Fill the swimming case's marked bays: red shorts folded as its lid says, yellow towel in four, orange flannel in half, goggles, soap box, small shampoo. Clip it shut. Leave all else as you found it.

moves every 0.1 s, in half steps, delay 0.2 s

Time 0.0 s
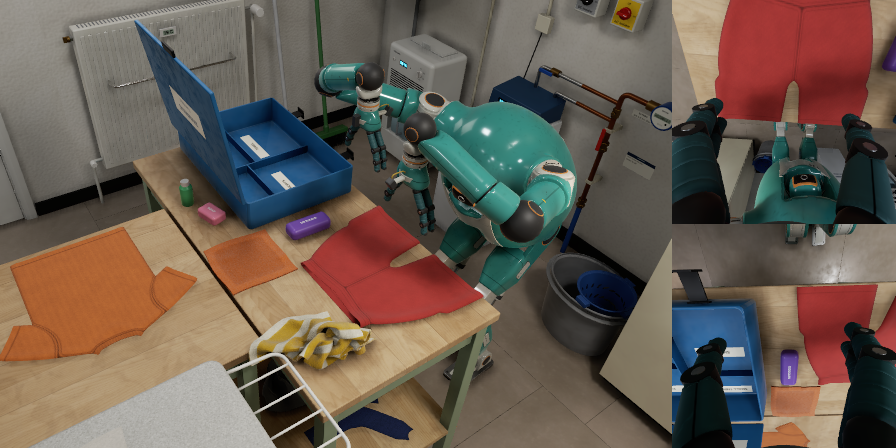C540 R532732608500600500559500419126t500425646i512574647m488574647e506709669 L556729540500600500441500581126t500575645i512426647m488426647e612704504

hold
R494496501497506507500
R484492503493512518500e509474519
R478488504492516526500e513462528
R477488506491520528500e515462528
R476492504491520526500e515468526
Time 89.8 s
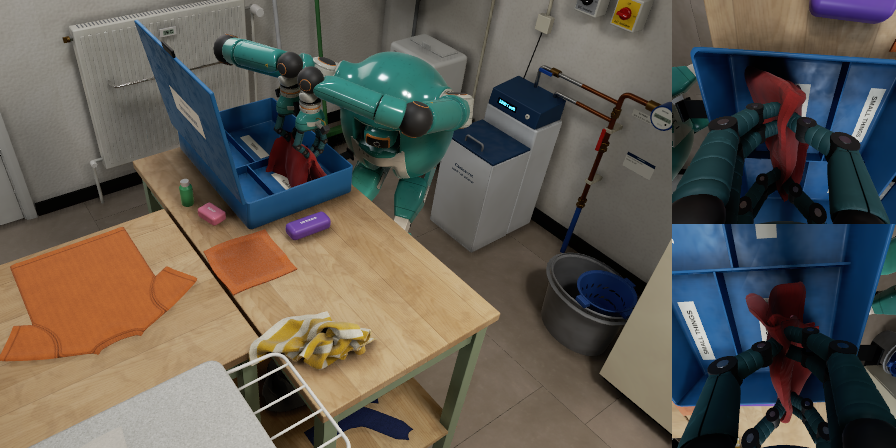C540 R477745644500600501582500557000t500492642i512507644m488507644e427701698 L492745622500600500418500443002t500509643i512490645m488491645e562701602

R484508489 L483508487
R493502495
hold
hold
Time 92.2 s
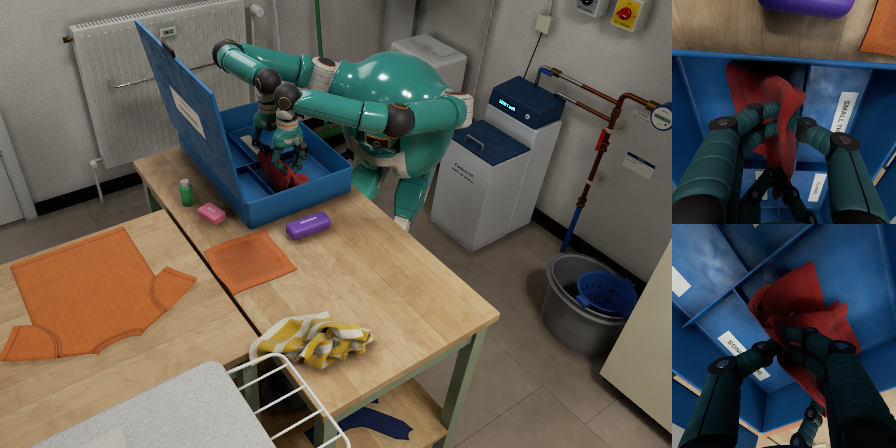C540 R463752634500600500600500508000t500492642i512507644m488507644e425704697 L478752612500600500418500443002t500509643i512490645m488491645e551706609

hold
hold
R493506495502498498500e501494504 L493504495502500498500
R486512492503496495500 L488510490503500495500
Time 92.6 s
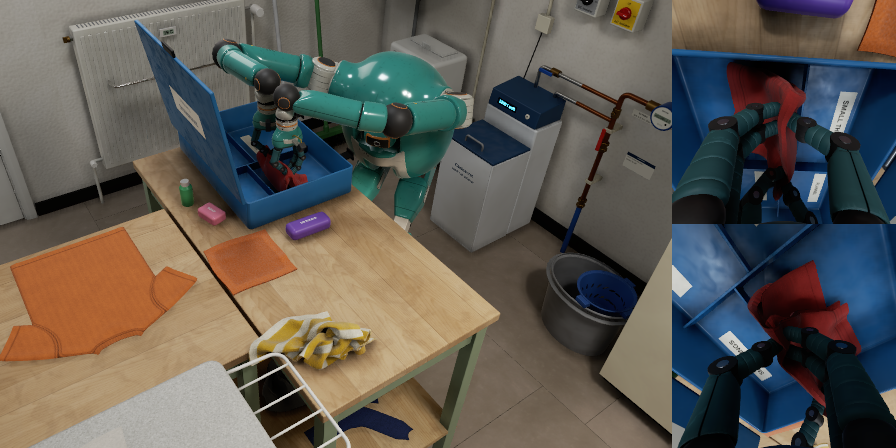C540 R462752633500600500600500508000t500492642i512507644m488507644e425704698 L478752611500600500418500443002t500509643i512490645m488491645e551706609

R484514489505494493500 L486512490505500493500
R484514489505494493500 L486512490505500493500
R484512489505494493500 L486512492503500493500
R486512490505494493500 L486514492503500493500
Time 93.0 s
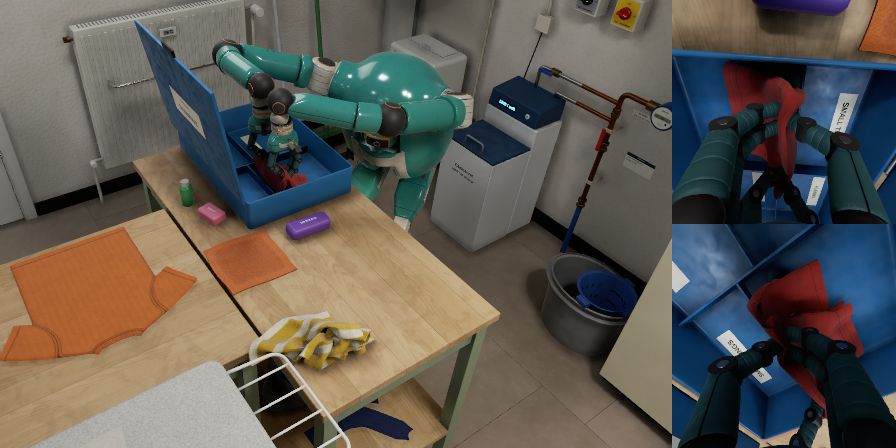C540 R460755631504600503599496511000t500492642i512507644m488507644e425705697 L475754610505600504418506443002t500509643i512490645m488491645e546708613

R491516494505492493500 L489516494505500493500
R495520495504488491500 L493520495507500493500t500475485
R497520496504488489500 L493524495507500493500
R497520496504488489500 L495522497504500491500
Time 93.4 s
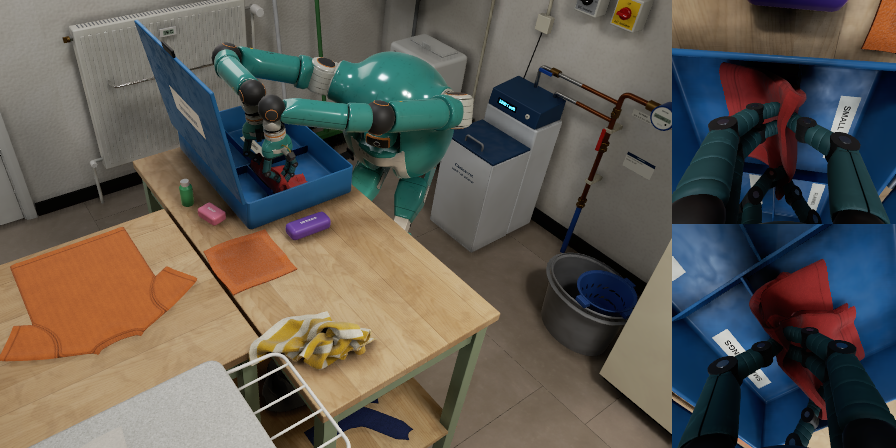C540 R457758630511599508598488519000t500492642i512507644m488507644e425707695 L473758608511599508419513444001t500509642i512490645m488491645e539711621

R496522499504488491500 L498512500
R496522499504488491500 Le487506527
R498516498 L502500498
hold
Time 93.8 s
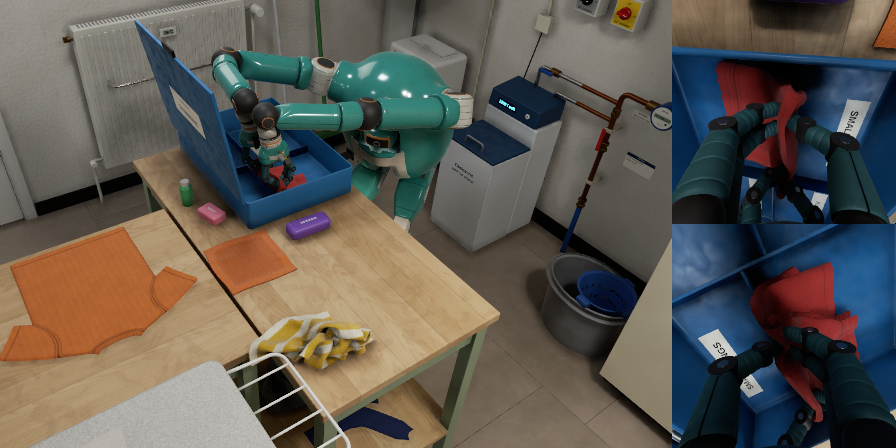C540 R457762630516598512595481526000t500492642i512507644m488507644e425710694 L473760608514599510419517444001t500509642i512489645m488491645e532715632

hold
hold
hold
R505504503500496498500 L504504501502500500500e513498473
R509506506500492498500 L509508503
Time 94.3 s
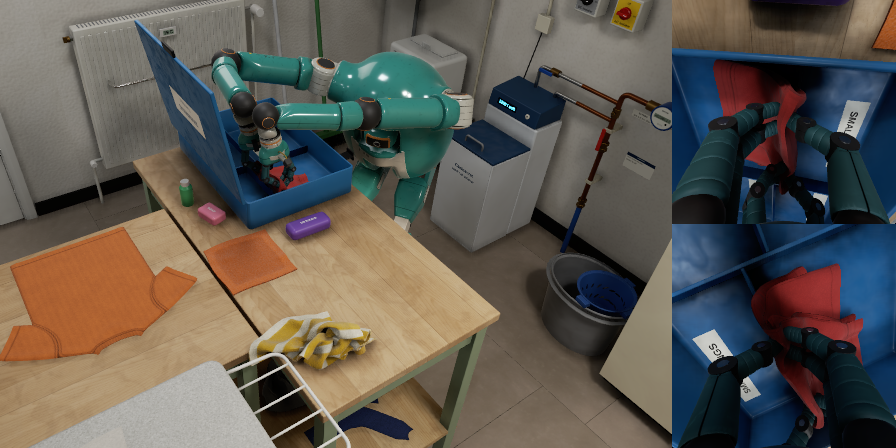C540 R457763629517598512595481526000t500492642i512507644m488507644e425710694 L473760608514599510419517444001t500509642i512489645m488491645e532715632

R511506506500490498500 L511512504502500500500
R511506506500490498500 L509512506
R509508506499492496500 L509512506502500498500
R509506506499492496500 L509510506502500498500
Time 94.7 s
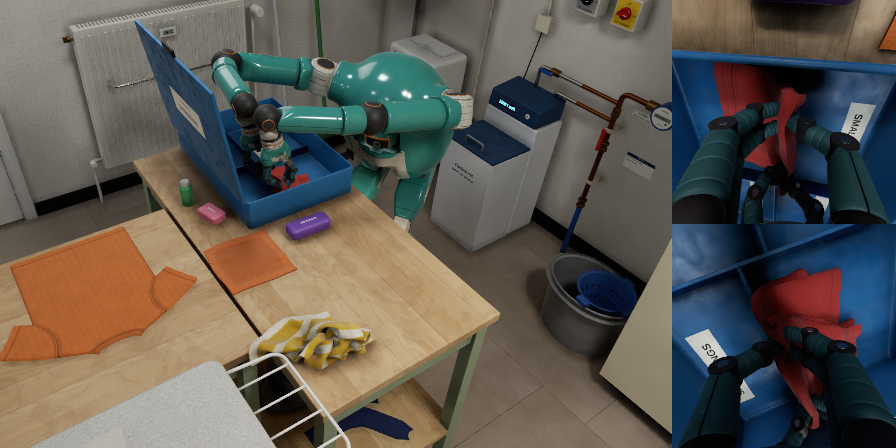C540 R459764631517598513593480532000t500492642i512507644m488507644e424711694 L474762609514598510419518444001t500509642i512489645m488491645e538714622

R509506506500490498500 L509510506504500497500
R510506508500490498500 L510510508
R510506508499492496500 L510510508
R510506508499492496500 L509510506502500500500
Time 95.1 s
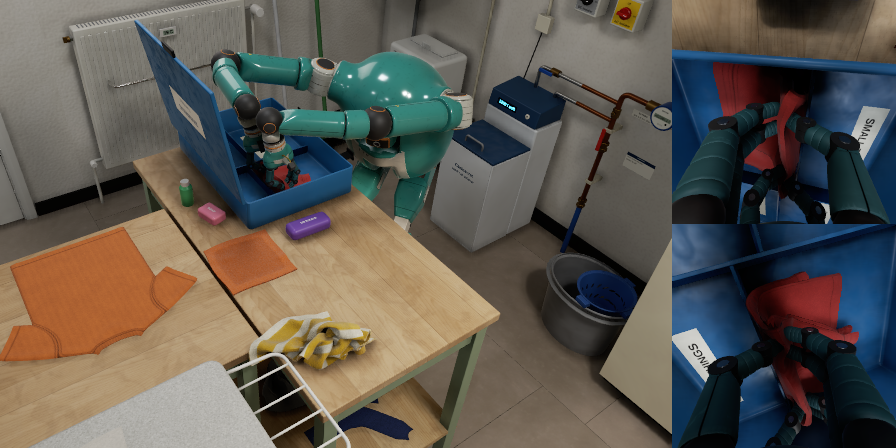C540 R461766632518597514590478538000t500492642i512507644m488507644e424712694 L476764610516598512419520444001t500509642i512489645m488491645e540715618

L507506503
hold
hold
R505478505497504507500 L505480503497500505500
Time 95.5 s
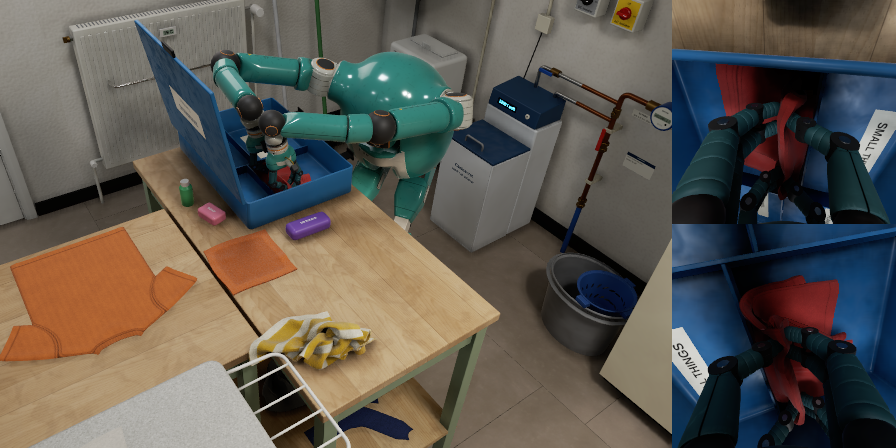C540 R462767633519597514588476542000t500492642i512507644m488507644e424712695 L478766611516598513419521444001t500509642i512489645m488491645e542716616

R510454510494510513500 L512458508494500509500
R512442512493512516500e505464515 L516446509492500512500
R512444512492512514500e506468511 L516446509492500512500
R512448512492512514500e504474511 L516448509492500510500
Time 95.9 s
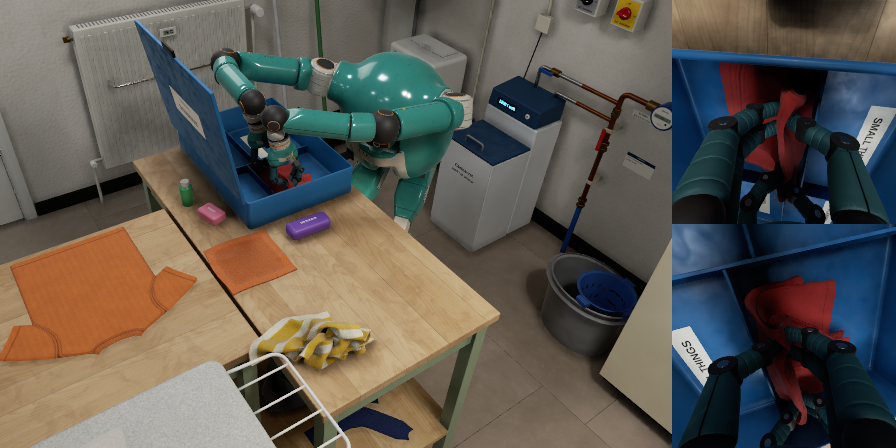C540 R464759635513599509591485538000t500492642i512507644m488507644e424708697 L480759613511599509418514444001t500509642i512489645m488491645e547711611

R515450514492512514500 L516452509494500509500
R521450516494514511500 L519450515496500509500
R526452518497512507500 L524450518497500505500
R528448517499512504500 L528446517496500503500
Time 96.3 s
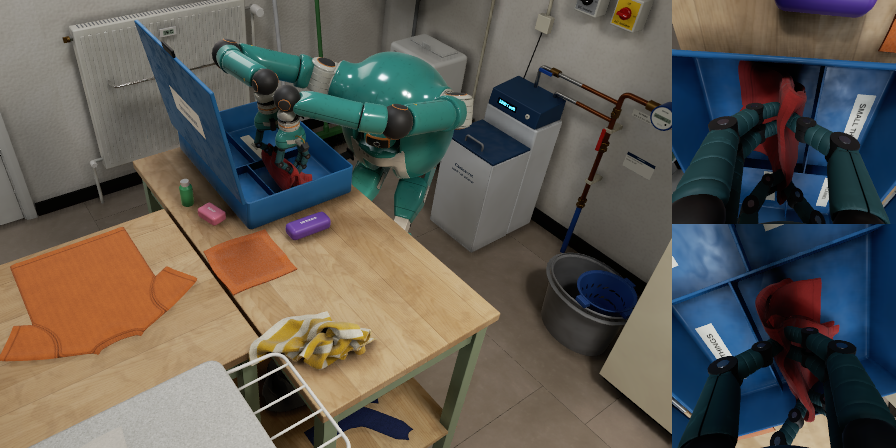C540 R466749637505600503595495531000t500492642i512507644m488507644e426702699 L482750615504600504418506443001t500509642i512489645m488491645e554704607

R528444517499512504500 L527446515496500503500
R528444519499512504500 L528444517499500504500
R530446521498512502500 L528442521499500504500
R533444525497510505500e514466501 L529438523497500505500
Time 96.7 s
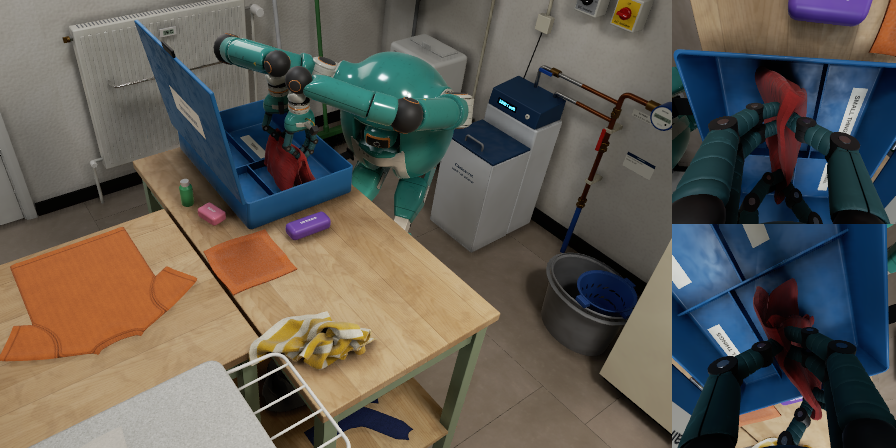C540 R472738641501600501597499522000t500492642i512507644m488507644e428697697 L488738618501600501418502443001t500509642i512489645m488491645e559697606

R536438528497508505500 L533436526496500503500
R540434529497508505500 L538432530496500503500
R541434527497508505500 L540432531497500505500
R543434527497506505500 L540434529497500505500
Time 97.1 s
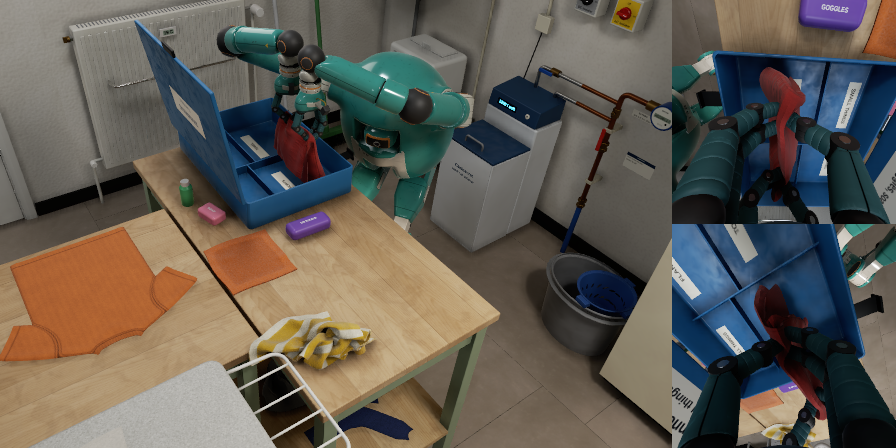C540 R479725646498600499599502515000t500492642i512507644m488507644e431690697 L494725624498600499418498443001t500509642i512489645m488491645e565690606

R543440527497506505500 L540440527497500505500
R544462531e524464498 L544464529
R545484535498502502500 L549488534498500502500
R547498534498502502500 L551500535
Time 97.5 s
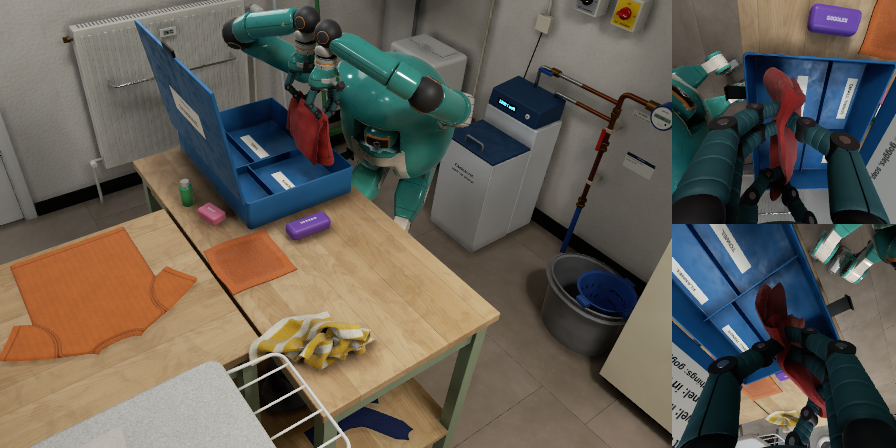C540 R489712652494600496599506510000t500492642i512507644m488507644e437682695 L503712630494600496418493443001t500509642i512489645m488491645e571683607

R547502534 L551500535500500502500
R549500534500504500500e517486483 L551500535500500502500
R551498535500504500500e520486478 L549502536
R550500538500502502500e522484478 L549502536498500500500
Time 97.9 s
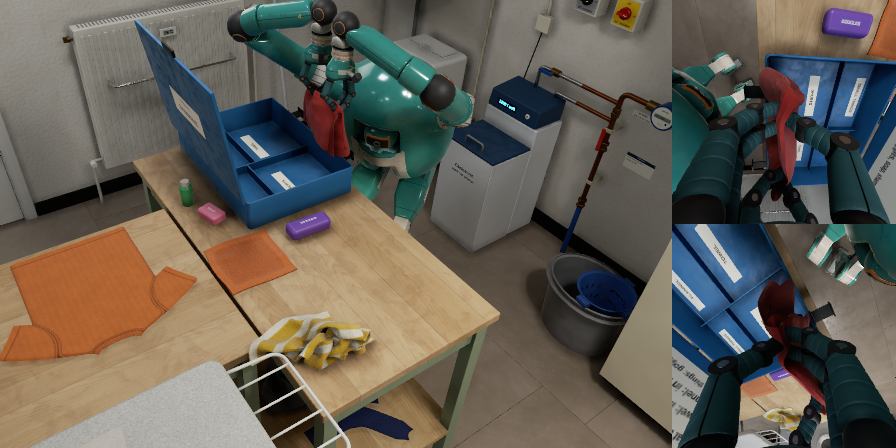C540 R500711660492600495599508509000t500492642i512507644m488507644e441678693 L515711639492600495418491443001t500509642i512490645m488491645e579681604

R546506538500502500500e522490474 L545504533
R531524525502502498500e506506477 L528522521502500498500
R510544508505502493500e490520490 L510542510505500495500
R498554500506500491500 L500552502506500491500
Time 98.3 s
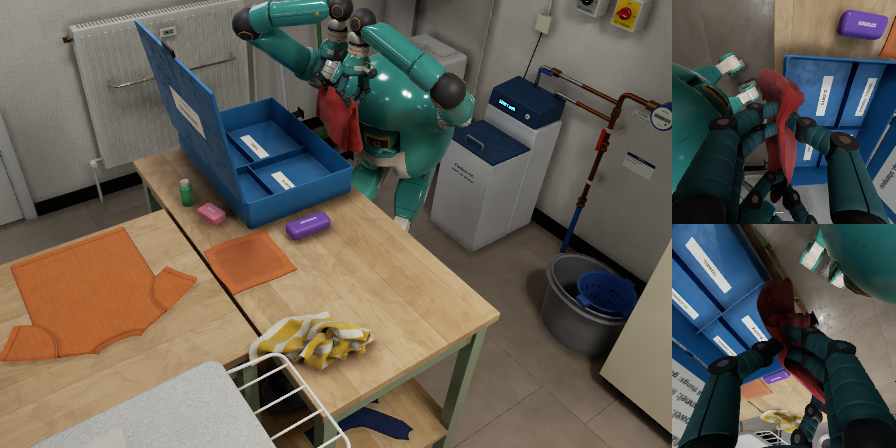C540 R509712667492599494599509507000t500492642i512507644m488507644e444676688 L524712645492599494418490443001t500509642i512490645m488491645e583680603

R496554501506500491500 L500550500506500491500
R498550502505500493500 L500552500507500493500
R498546500505500493500 L500548498505500493500
R488532492 L486534490503500495500
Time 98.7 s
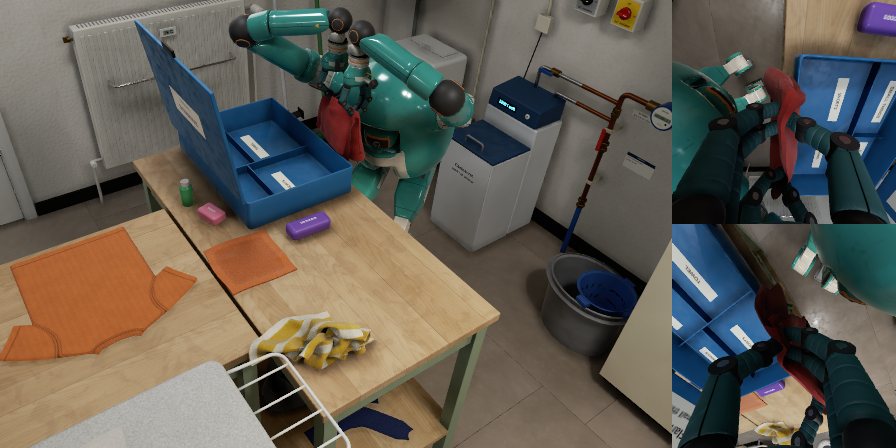C540 R509723668497600498600503507000t500492642i512507644m488507644e440682687 L524723646497600499418497443001t500509642i512490645m488491645e581686600

R474518482502498498500 L474520482
R467510477 L470512479
R467510475500496500500e484516515 L470510479
R467510477 L472510479
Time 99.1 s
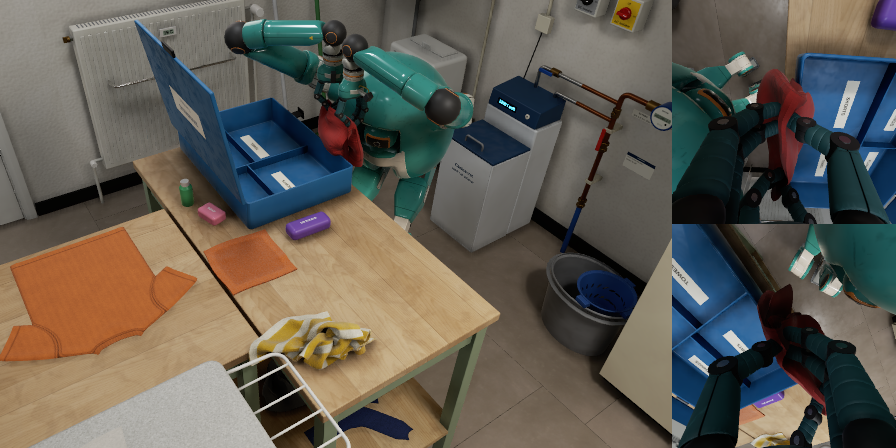C540 R506730665500600501600500508000t500492642i512507644m488507644e436688688 L521730643500600501418500443001t500509642i512490645m488491645e578690599

R468512479500496500500e485512519 L472512479
R470514479500496500500e487512517 L472514479
R472516479498496500500 L470518481
R472518479498494502500 L472520479
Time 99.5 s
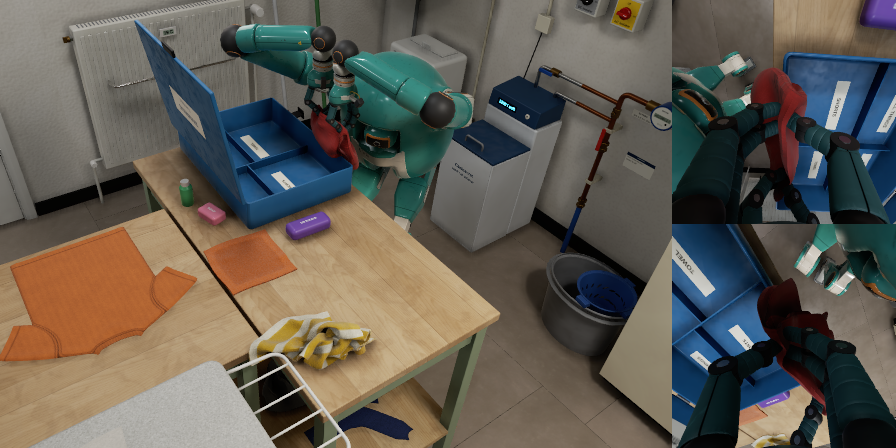C540 R499732661500600501599499511000t500492642i512507644m488507644e433690692 L515732639500600501418501443001t500509642i512489645m488491645e575692599

R472518479500494502500 L473520476
R472520479500494500500 L473520474
R472524481500494500500 L471522477
R474526482498494500500 L472526479
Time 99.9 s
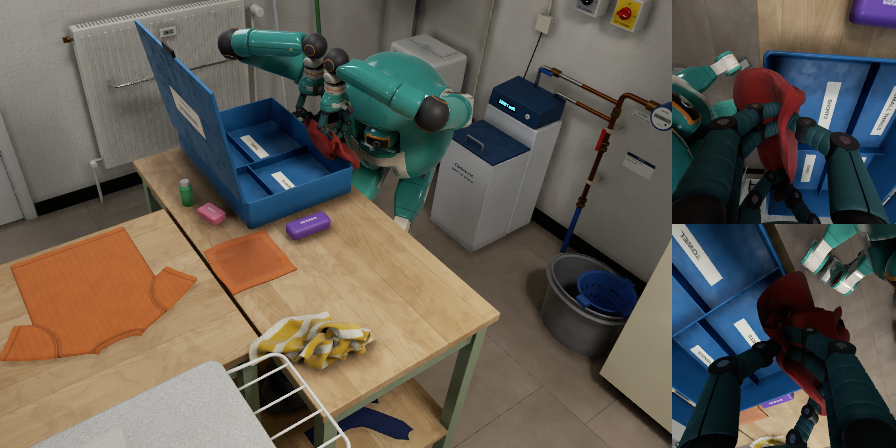C540 R493736656500600501599500515000t500492642i512507644m488507644e430695693 L509737634500600501418501443001t500509642i512489645m488491645e572696599

R477528484498494500500 L474528482
R477528484500494500500 L477530484
R479528484500494500500 L479532484
R479530484500494500500 L479530484
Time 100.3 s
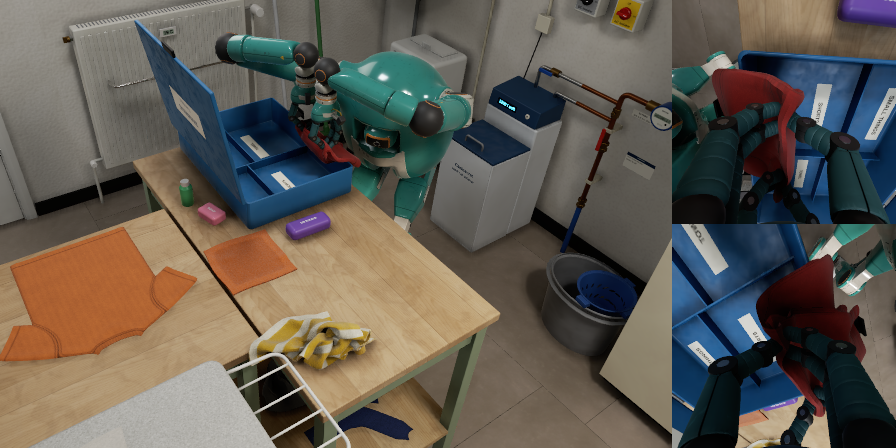C540 R488742652500600500598500520000t500492642i512507644m488507644e428699695 L503742630500600501418501443001t500509642i512489645m488491645e569699599

R477528486500494500500 L481526485
R484518493 L488518490
R495506497
hold
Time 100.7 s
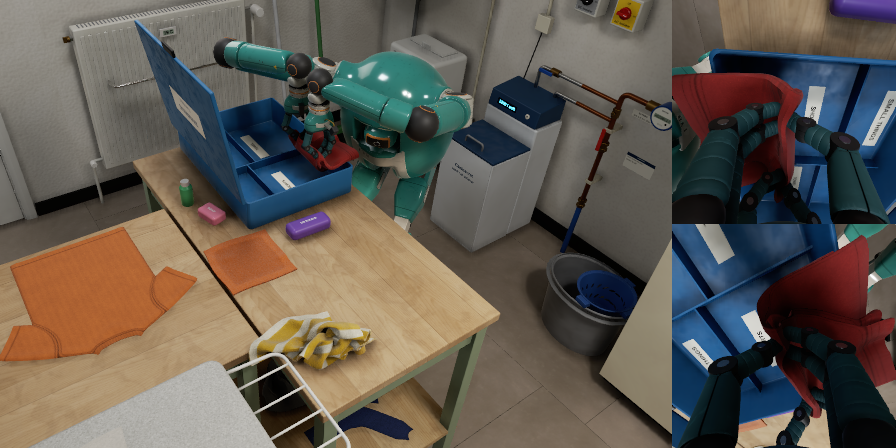C540 R483748649500600501597500524000t500492642i512507644m488507644e426703696 L499748626500600501418501443001t500509642i512490645m488491645e567703599

hold
hold
hold
hold
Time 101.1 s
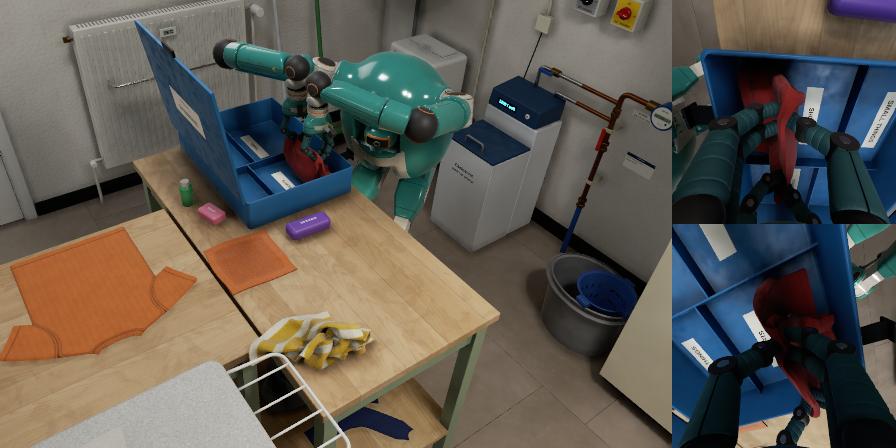C540 R483748649500600501597500524000t500492642i512507644m488507644e426703696 L498749626500600501418500443001t500509642i512489645m488491645e567703598

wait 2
R493508495500498500500 L493506495
R486516488 L486514490
R481520485500498500500e497504507 L480522489
R481520487500496500500 L479522487
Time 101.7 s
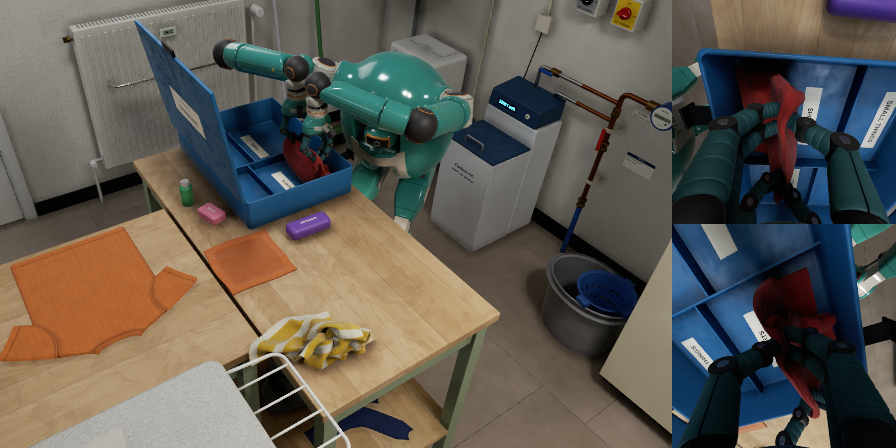C540 R481750647500600501597500525000t500492642i512507644m488507644e426704696 L496751625500600501418500443001t500509642i512489645m488491645e566704599

R481518487 L481520485
R481520485500496500500 L481518485
R481520485502496498500 L481520485502500498500
R480524489503494495500 L481522485503500495500
